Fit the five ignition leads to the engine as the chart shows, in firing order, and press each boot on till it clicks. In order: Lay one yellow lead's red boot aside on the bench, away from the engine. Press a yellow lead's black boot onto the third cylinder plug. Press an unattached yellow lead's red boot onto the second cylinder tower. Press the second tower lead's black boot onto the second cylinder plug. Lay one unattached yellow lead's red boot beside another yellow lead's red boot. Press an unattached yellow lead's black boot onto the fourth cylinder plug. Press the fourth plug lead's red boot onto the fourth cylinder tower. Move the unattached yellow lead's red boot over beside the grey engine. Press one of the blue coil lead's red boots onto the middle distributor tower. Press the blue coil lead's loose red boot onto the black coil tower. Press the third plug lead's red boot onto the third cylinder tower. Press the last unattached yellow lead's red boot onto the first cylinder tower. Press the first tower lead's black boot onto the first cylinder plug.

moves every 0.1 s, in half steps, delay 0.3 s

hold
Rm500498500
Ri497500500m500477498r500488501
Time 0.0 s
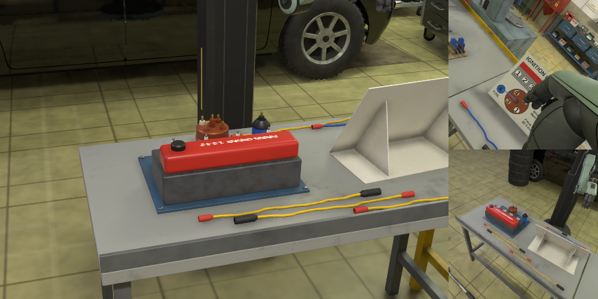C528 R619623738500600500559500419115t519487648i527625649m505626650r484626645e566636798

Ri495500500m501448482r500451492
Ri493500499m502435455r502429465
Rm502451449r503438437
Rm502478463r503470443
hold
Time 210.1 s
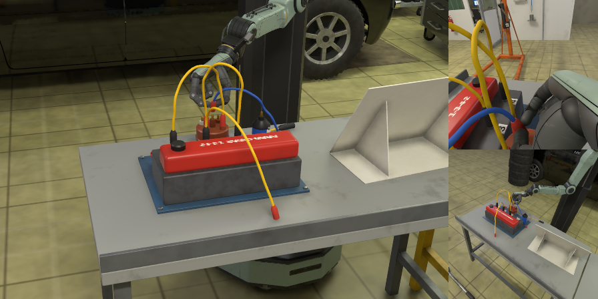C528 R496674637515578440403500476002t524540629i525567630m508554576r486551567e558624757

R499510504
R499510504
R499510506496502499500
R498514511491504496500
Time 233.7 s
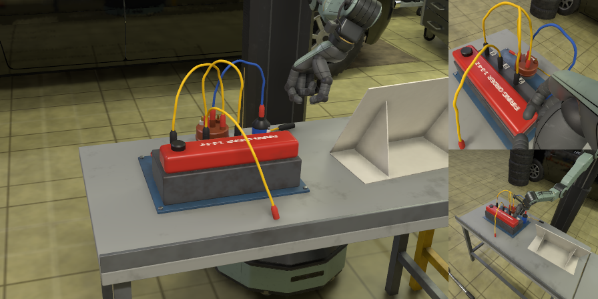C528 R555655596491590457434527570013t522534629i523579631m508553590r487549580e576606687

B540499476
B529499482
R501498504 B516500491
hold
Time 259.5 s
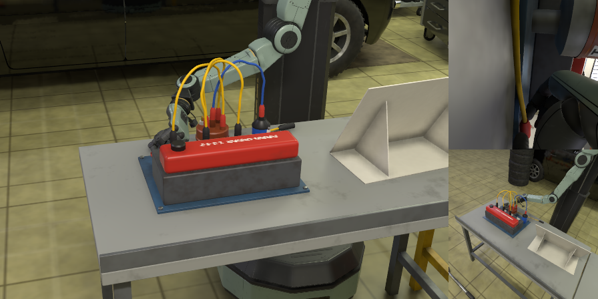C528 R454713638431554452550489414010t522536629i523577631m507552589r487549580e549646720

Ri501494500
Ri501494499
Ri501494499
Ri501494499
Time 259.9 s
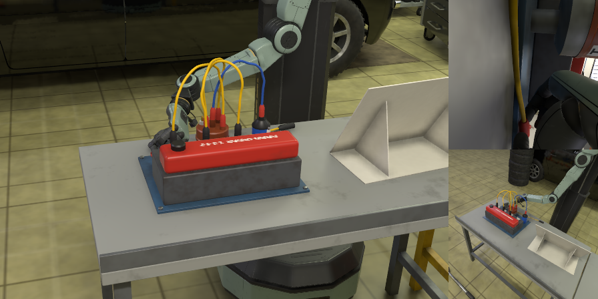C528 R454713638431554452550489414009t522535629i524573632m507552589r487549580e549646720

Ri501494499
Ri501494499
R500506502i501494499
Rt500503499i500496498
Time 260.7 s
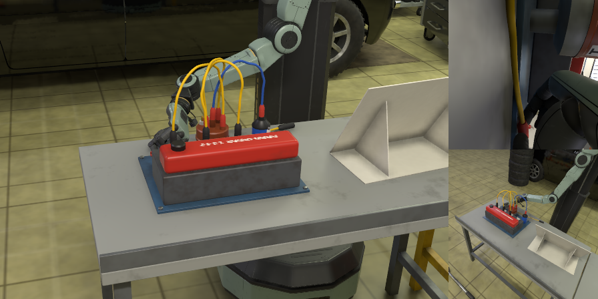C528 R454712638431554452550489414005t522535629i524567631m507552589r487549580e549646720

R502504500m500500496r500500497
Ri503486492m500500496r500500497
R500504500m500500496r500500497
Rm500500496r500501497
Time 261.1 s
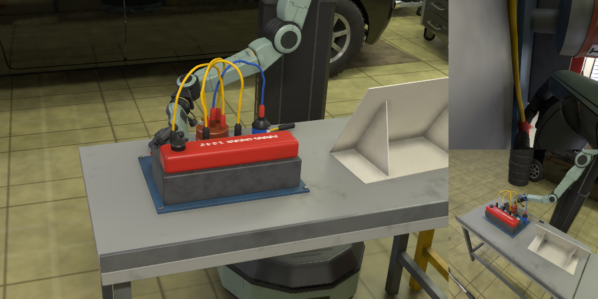C528 R454712638431554452550489414003t522537628i524567631m508552584r487549575e549646720

hold
Rm500501497r500501497
hold
hold
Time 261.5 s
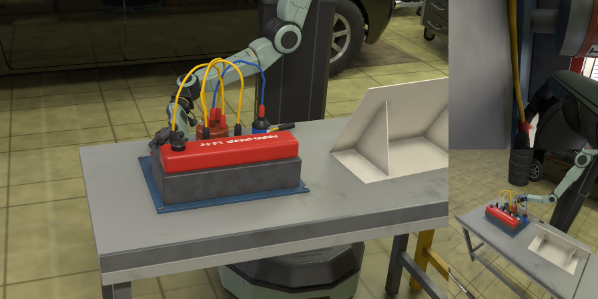C528 R454712638431554452550489414003t522538629i525567631m508552579r487549571e549646720

R487486496493498495500m500501499r500501498
R476470493484498489500
R470456492475498487500
R473454497468498484500t501509497i502489494m500500499r500501499
R468444502466498484500t501507497i502491495
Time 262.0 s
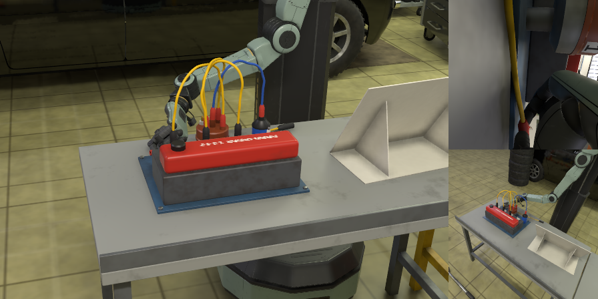C528 R453710638432554450551484415003t522538629i525567631m508554576r487550568e548646720

R466436503466498484500t501505498i502492496
R468436502467502486500t501507497i502490495
R472440504465504489500t501508496i501489493
R484446503465506491500t502510496i502488493
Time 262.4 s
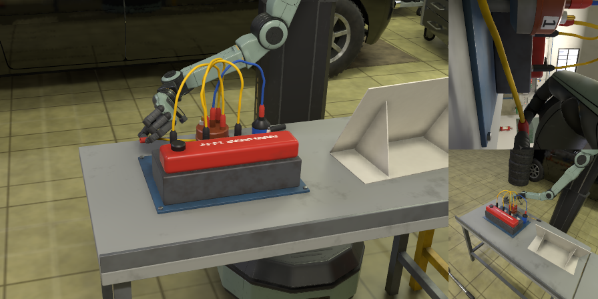C528 R446699637439548437549459423004t522538629i525567632m508554575r487552567e538643719

R495450505466510493500t502511495i503487492
R505446507465510491500t502512494i503486491
R509442506465510489500
R511448506470508482500t502512495
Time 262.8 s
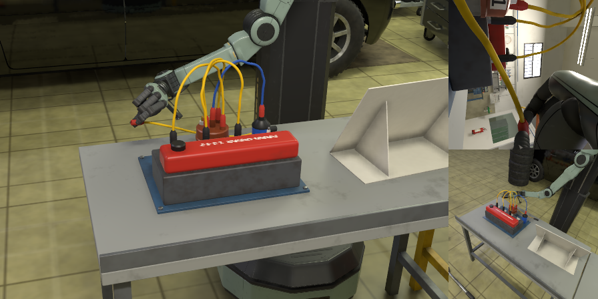C528 R441685638440535428541437435003t522538629i525566632m508554575r487552567e532640719

R511456506474506475500
R513466504482504469500
R516476501489500467500
R519480502495496466500t502510496i501488493
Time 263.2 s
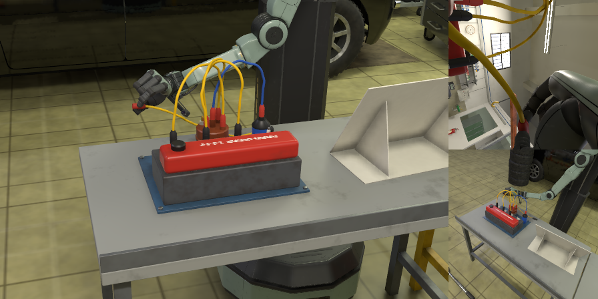C528 R443673639439525425528418449003t522538628i526566632m508554575r487552567e539643720

R521480502499494464500t502509496i501489493
R527482501501494463500t502505498i501493495
R535484501503494465500
R539488502505494466500
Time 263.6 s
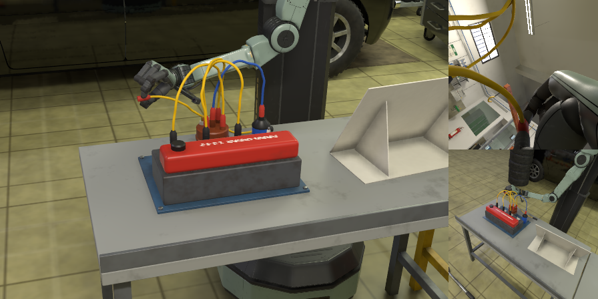C528 R447668639448535422506411455003t522538629i524567632m508554575r487552567e548646722

R538490505507494466500t501505498i501492496
R538492505507496464500
R539494502509498464500t501506497i502491495
R541498500511498465500t501505498
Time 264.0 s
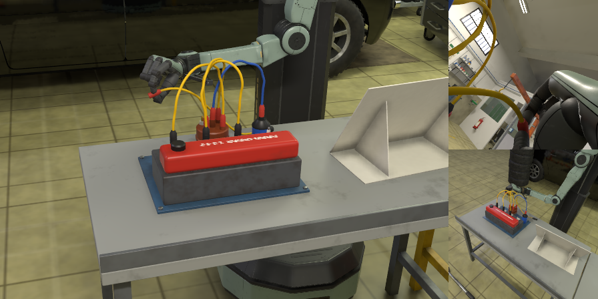C528 R455666640463550422484414452004t523538629i525567631m508554575r487552567e557649725

R541500500514498467500t501507497i502490495
R539504500513498465500t501508496i501489494
R535506499513498465500t501510496i501488493
R535508499516498466500t502511495i503487492
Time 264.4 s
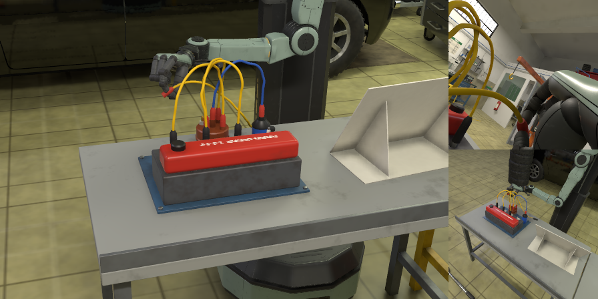C528 R464666640480564426463425445004t523537629i525567631m508554575r487552567e564650727

R535508499518498466500t501512495i503486492
R535508499518498466500
R530508498516498468500i500486491
R528512498518498468500t502512495
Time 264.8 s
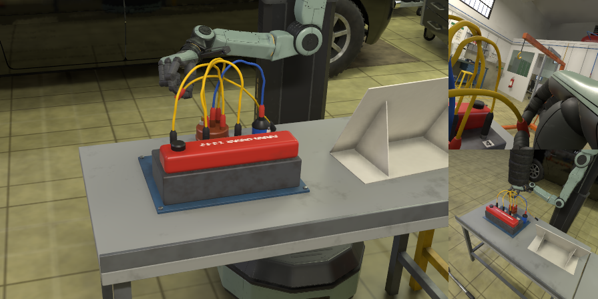C528 R473668640499575434446443437003t523538628i527566631m508554575r487552567e567650727

R529514500518498468500
R528514498518498468500
R528516496520498467500
R525516495520498467500
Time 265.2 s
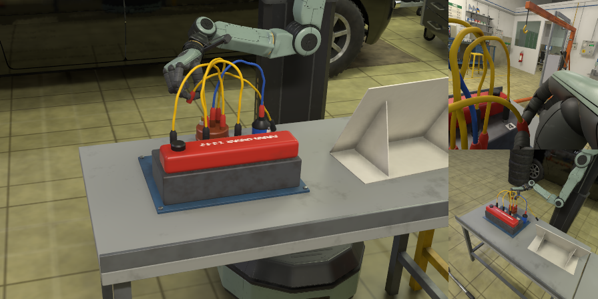C528 R481671640519581444436467431003t522538628i525566631m508554575r487552567e566650727

R519514494519498472500
R509508496513498483500
hold
Rt502510496i502488493
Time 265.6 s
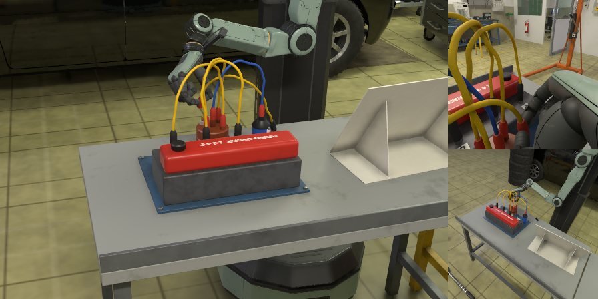C528 R488674640539580455431493428003t522538628i525566631m508554575r487552567e561649724

R502498502500500500500t502506498i501492495
Rt502505498i502493496
R500500500
hold
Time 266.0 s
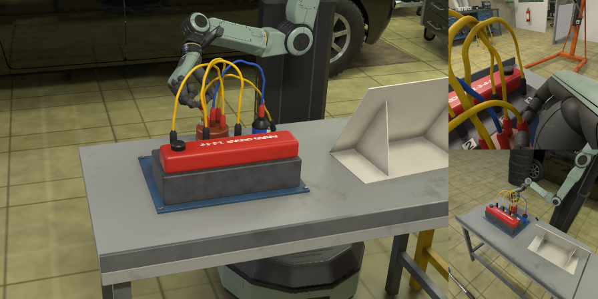C528 R489675640544580459432500427003t522538629i524566632m508554575r487552567e558649723

Rt501505498
hold
hold
hold
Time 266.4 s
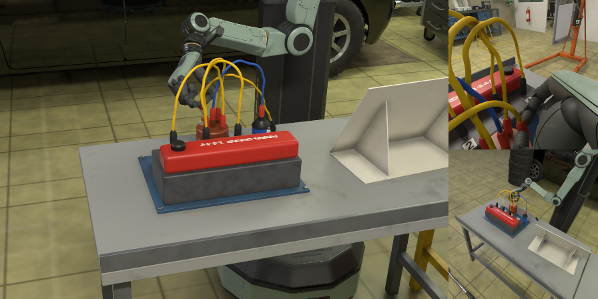C528 R489675640544580459432500427004t523537629i526567632m508554575r487552567e559649723

hold
R500502500
R502506500500500498500
R502510500
R502512500498500498500
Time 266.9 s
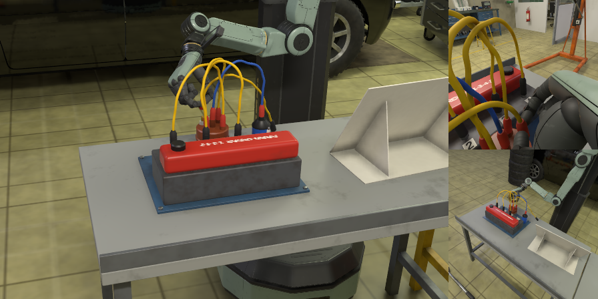C528 R489675640544580459432500427004t523537629i526567632m508554575r487552567e559649723

R502512500
R502512500500498498500
R500512498
R500512498500500498500
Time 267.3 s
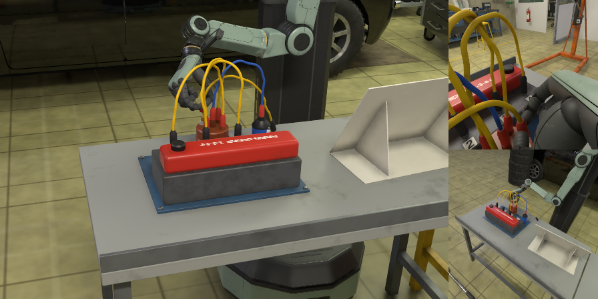C528 R489677640545579458432500427004t523537629i526567632m508554575r487552567e559649723

R500512500
R500510502
R498510502
R498512502498500498500
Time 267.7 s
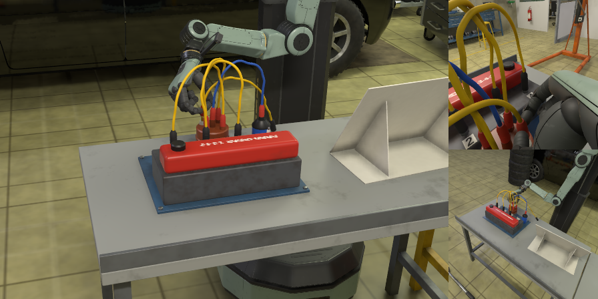C528 R489680639546578458432500426004t523537629i526567632m508554575r487552567e559649723

R496510503495498497500
R496508503
R498506500500500498500t501505498
Rt501507497i501491495
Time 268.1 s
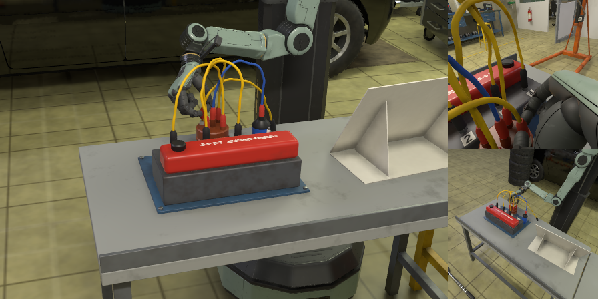C528 R489682640547577457432500426004t523537629i526566631m508554575r487552567e559649723

Rt501508497
Rt501510496i501489493
Rt501511495i502487492
Rt502514494i503485491
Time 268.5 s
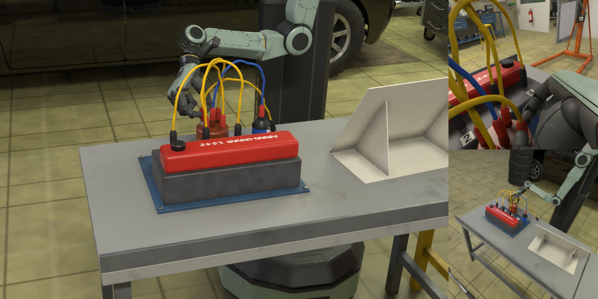C528 R489683640548576457433500426004t524537629i526566631m508554575r487552567e558649723

R502504500
R502506500502498500500t501515493
R502510500
R502514500
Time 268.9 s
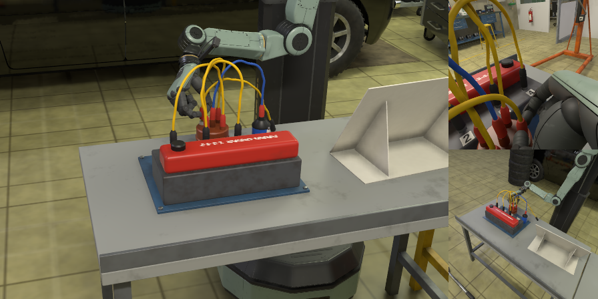C528 R489683640548576457433500426003t524537629i525566631m508554575r487552567e558649723

R502516500
R502520500
R500524500
R500524500
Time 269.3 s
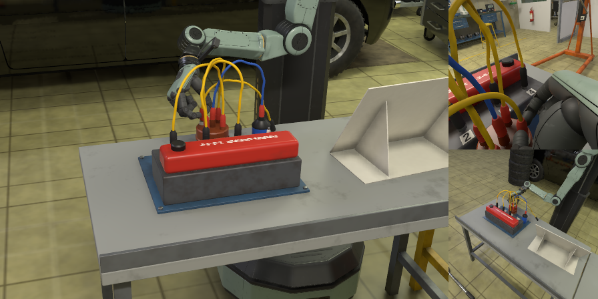C528 R489683640548577457433500425003t524537628i525566631m508554575r487552567e557649723

R502520500
hold
R498502498500500500500
R500502498
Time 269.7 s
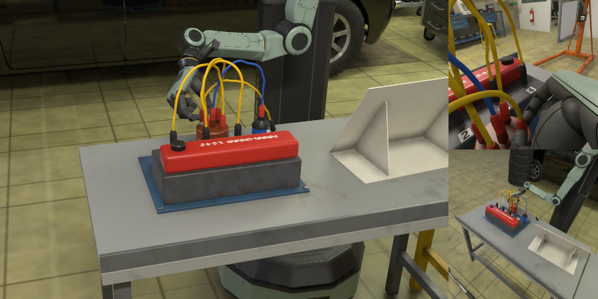C528 R488685640548577457433500425004t526537628i525566631m508554575r487552567e557649723

hold
hold
hold
R502504498502500500500
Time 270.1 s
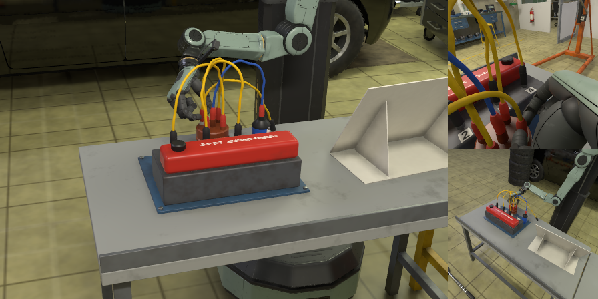C528 R488685640548577457433500425003t526537628i525566631m508554575r487552567e558649723

hold
hold
R504502499
Rt499507497i501493496
Rt501500500i500499500
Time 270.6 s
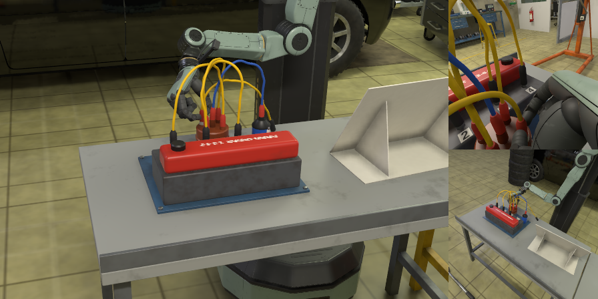C528 R488685640548577457433500426003t525537628i525566631m508554575r487552567e558649723

Rt500499500i500501500
hold
R502504498t500498500
Rt501498500i500501500
Rt500494500i499506499m500500501r500499501
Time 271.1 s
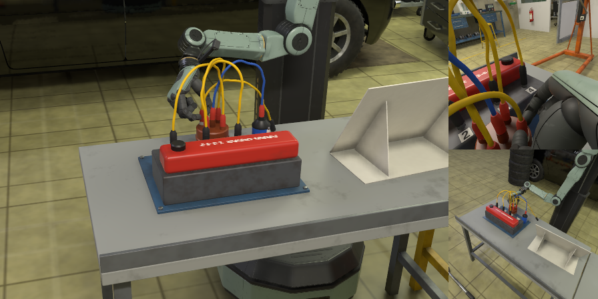C528 R489685640548577457433500426005t525537629i524567631m508554575r487552567e558649723

Rt499492501i499512499m500499507r500498506
Rt498495500i499510499m500500508
Rt497500500i499505500m500500507r500499506
Rt498504499m500500507r500499507
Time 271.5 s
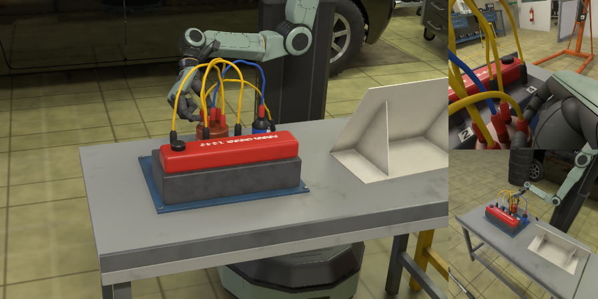C528 R489685640548577457433500425009t526534629i524569631m508554575r487551567e558649723

Rt499504500m500499506r500499506
Rt500504500m500499505r500499505
hold
hold
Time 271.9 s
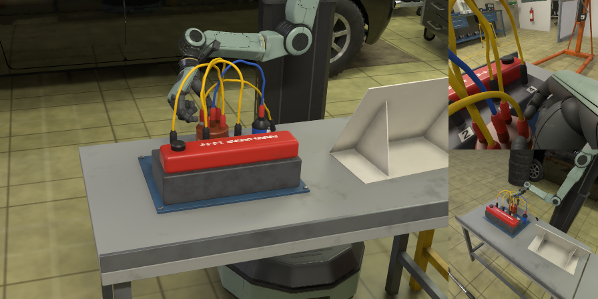C528 R489685640548577457433500425017t523530629i523579630m508553584r487549575e558649723

R498492502
R495482505498500500500
R490474510
R486468513t500499500i500501500
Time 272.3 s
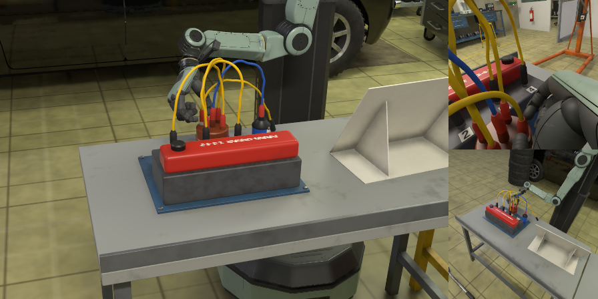C528 R489685640548577457433500425012t523534629i523579630m508552589r487548579e558649723

R476460523t500497500i500503500
R465454540
R485470556505504497500
R522500569513508495500
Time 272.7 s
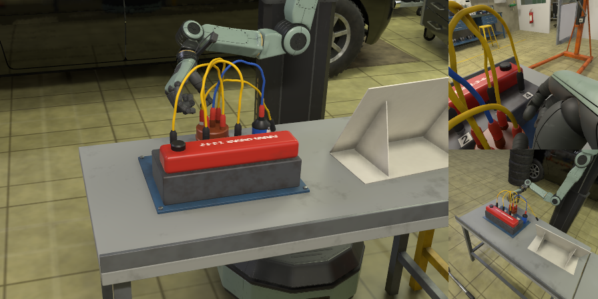C528 R486679643548577457433499426013t523534629i523579630m508552589r487548579e557648723

R555526573517508494500
R573538569519508494500
R580542561519510494500
R579544558519510494500
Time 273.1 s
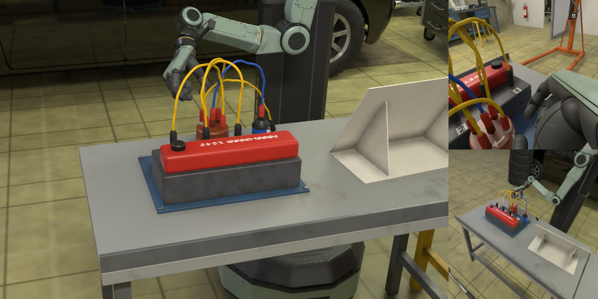C528 R486675656547578459430505429016t523531629i523581630m508552589r487548579e557649725

R579542560521510494500
R582540563521510492500
R584542563521510492500
R582544563521508494500
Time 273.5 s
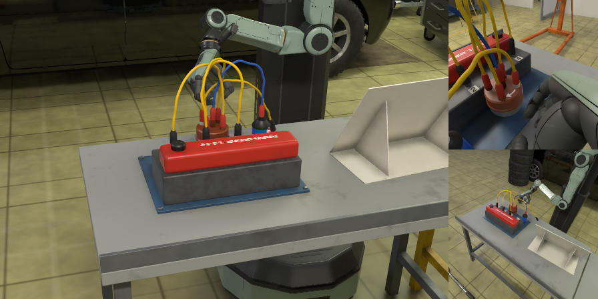C528 R503684670547581467425517436016t523531629i523581630m508552589r487548580e576651730

R573540559519508494500
R564536554519508494500
R554528546517506494500
R544520536513506495500
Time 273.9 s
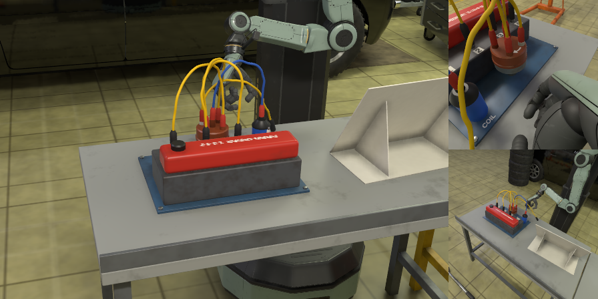C528 R521693684549584475421530446016t523531629i523581630m508552589r487548580e596648734

R529512523
hold
hold
R500502498504498499500
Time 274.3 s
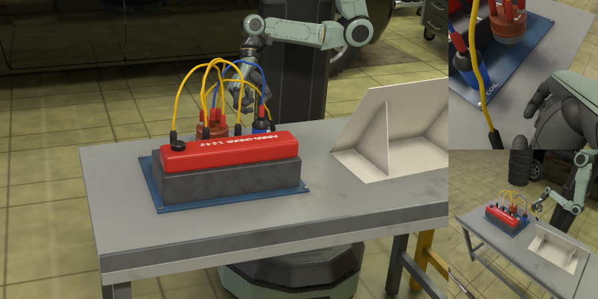C528 R532698693551584481420538454016t523531629i523581630m508552589r487548580e609645736

R508510488510488498500
R515518474518480496500
R520524467522478496500
R520526469520478496500
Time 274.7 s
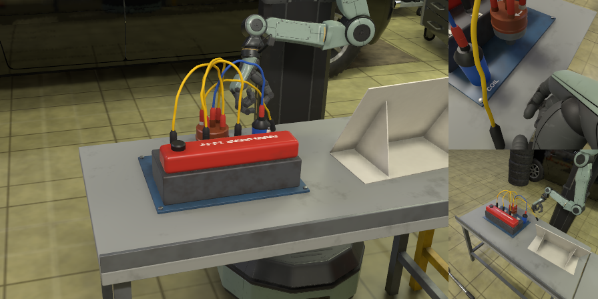C528 R533699693551584483421539454016t523531629i523581630m508552589r487548580e611644736

R522528479
R524528487502496498500
R524526495
R518520496
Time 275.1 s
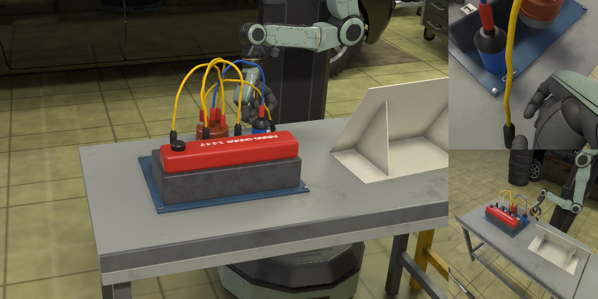C528 R537704688555584504430549448016t523531629i523581630m508552589r487548580e602646743

R508512498
R502504500
hold
hold
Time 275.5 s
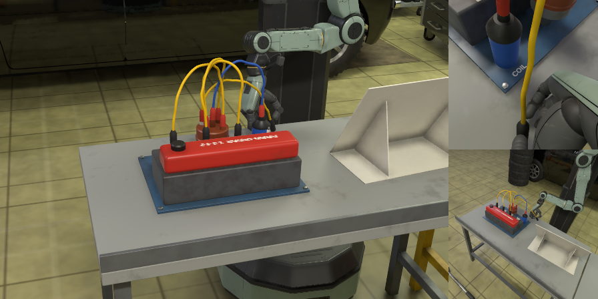C528 R541709686556583505431549447016t523531629i523581630m508552589r487548580e603646745

hold
R500502500t499502500i500498500
Rt499505500i500495500
hold
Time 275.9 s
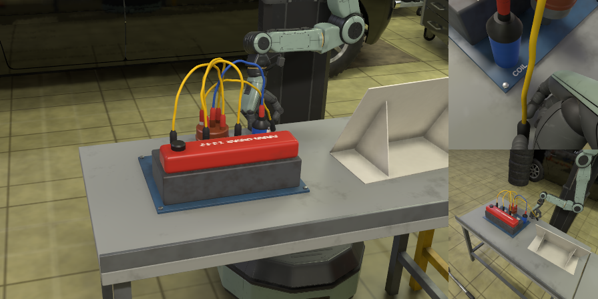C528 R541710686556583504431549447016t523531629i523581630m508552589r487548580e603646746

Ri500495500
Ri500495500
Rt500501500i500495500
Rt500502500i500495500
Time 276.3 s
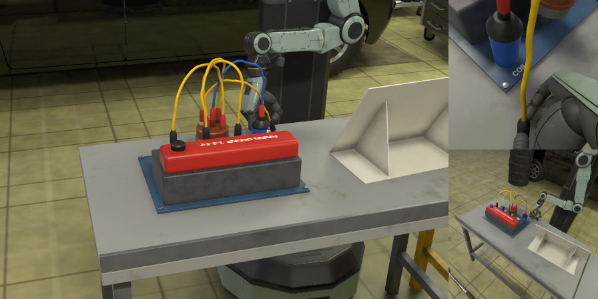C528 R541710686556583504431549447010t522535629i523577631m508552589r487548580e603646746

Rt501503500i501495500
Rt500499500i500499500
Rt501503498i501496498m500500499r500500499
Rt501509496i502492495m500500496r500500496
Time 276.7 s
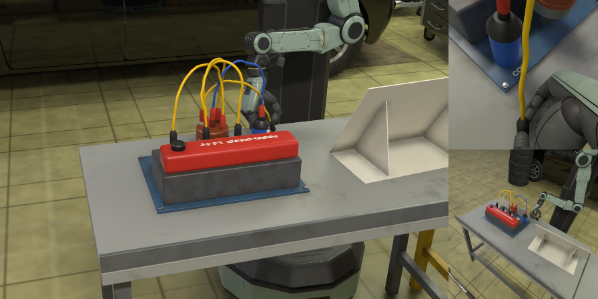C528 R541710686556583504431549447006t522537629i524572631m508552589r487548580e603646746

Rt501513494i502488493
Rm500500496r500500496
R500496500t501514494i502488494m500500496r500500497
R501480496493504497500m500500496r500500497
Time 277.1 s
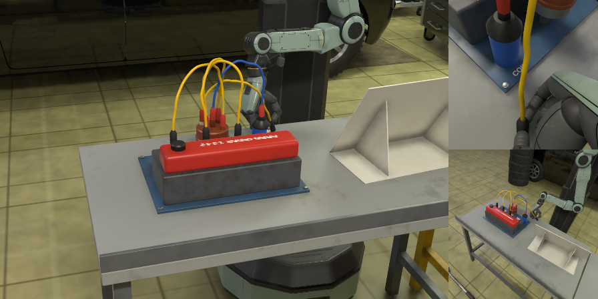C528 R541710686556583504431549447004t522538628i525570630m508552587r487548577e603646746

R502460491488508492500m500500496r500500497
R504438487484508489500m500500496r500501497
R505422483481510487500
R508410478481510487500t503513494m500500497r500501497
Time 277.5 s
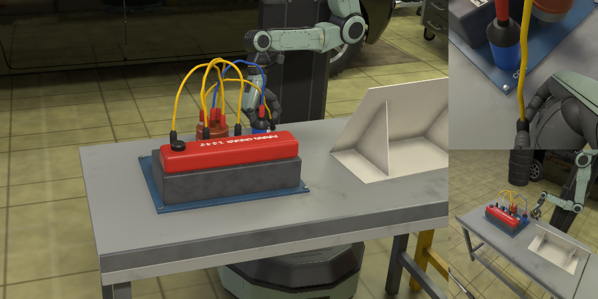C528 R542707686557582501430549447004t521538628i524570630m508552582r487548573e604646745

R509404476483510487500
R509402472485508487500m500501498r500501498
R511406465485508485500
R517416454484510483500m500501498r500502499
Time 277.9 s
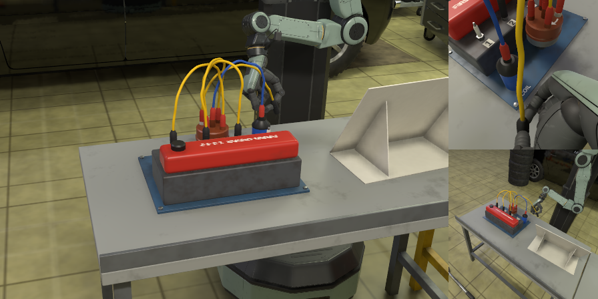C528 R543689681563577485430547446004t521538629i524570630m508552578r487549570e605645743

R523426442484510481500
R533436432484512481500
R540446425486514480500
R540466425489514486500
